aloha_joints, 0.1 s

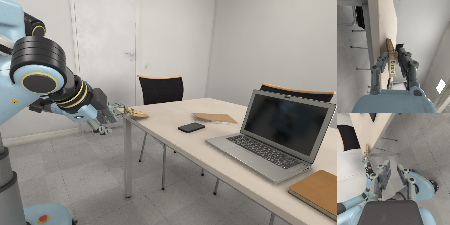R joints 36 4 92 55 -107 13, 548 -95 170, 9 74 -67, 22 -67 -71, 18. L joints -20 11 109 -76 -58 3, 375 479 44, 58 81 -10, 6 9 99, 27. Torso joints 366. Camera 757 -522 341, -11 96 -27, 99 13 5
[-0.348, 0.198, 1.906, -1.327, -1.005, 0.054, 0.26, 0.632, 0.065, 1.603, 0.952, -1.868, 0.229, 0.18, 0.366]

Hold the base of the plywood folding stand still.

[-0.340, 0.189, 1.865, -1.354, -0.993, 0.091, 0.31, 0.632, 0.065, 1.603, 0.953, -1.868, 0.229, 0.18, 0.366]
